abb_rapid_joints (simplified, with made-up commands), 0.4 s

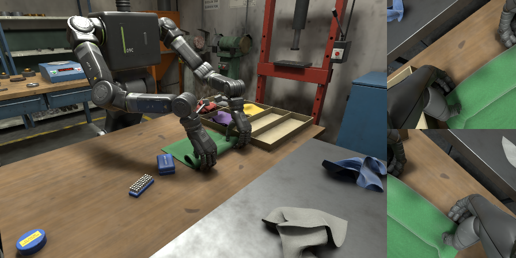R joints 47 9 -38 57 32 -72 22, 576 -94 825, -31 10 -95, 95 12 -30, 34, tips 15 22 124, 21 71 125, 4 71 125, -13 71 122, -28 74 110. L joints 47 10 -41 57 34 -71 24, 576 89 822, -30 -11 -95, -95 11 29, 34, tips 15 -22 125, 21 -71 125, 4 -71 125, -13 -72 121, -27 -74 109. Torso joints 370. Base. Camera 1051 -616 1272, -64 64 -42, 71 70 -2
T_ROB_R: MoveAbsJ [46.5,8.7,-37.7,57.4,31.5,-72.4,21.9], v10, fine, tool0;
T_ROB_R: g_MoveTo 34.3;
T_ROB_R: Set_thumb [14.9,22.0,124.2];
T_ROB_R: Set_index [20.7,71.3,125.4];
T_ROB_R: Set_middle [4.0,71.3,125.2];
T_ROB_R: Set_ring [-12.5,71.3,121.9];
T_ROB_R: Set_little [-27.9,73.9,109.6];
T_ROB_L: MoveAbsJ [47.5,9.5,-41.2,57.1,33.7,-70.9,24.3], v10, fine, tool0;
T_ROB_L: g_MoveTo 34.2;
T_ROB_L: Set_thumb [15.1,-22.1,124.6];
T_ROB_L: Set_index [20.9,-71.3,125.3];
T_ROB_L: Set_middle [3.8,-71.3,125.1];
T_ROB_L: Set_ring [-12.8,-72.1,121.3];
T_ROB_L: Set_little [-27.1,-73.7,109.5];
Set_torso [369.9];
Set_base [0.0,0.0,0.0];

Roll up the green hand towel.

T_ROB_R: MoveAbsJ [48.0,7.7,-37.7,54.7,32.3,-74.2,21.2], v30, fine, tool0;
T_ROB_R: g_MoveTo 0.0;
T_ROB_R: Set_thumb [18.1,53.6,114.0];
T_ROB_R: Set_index [20.7,54.0,121.3];
T_ROB_R: Set_middle [4.0,62.8,123.1];
T_ROB_R: Set_ring [-12.5,65.3,121.9];
T_ROB_R: Set_little [-27.9,67.9,109.6];
T_ROB_L: MoveAbsJ [49.0,8.3,-41.1,54.0,34.9,-72.7,23.1], v40, fine, tool0;
T_ROB_L: g_MoveTo 24.8;
T_ROB_L: Set_thumb [15.2,-29.0,124.5];
T_ROB_L: Set_index [20.9,-65.8,125.2];
T_ROB_L: Set_middle [3.9,-66.1,125.1];
T_ROB_L: Set_ring [-12.8,-64.9,121.3];
T_ROB_L: Set_little [-27.1,-66.6,109.5];
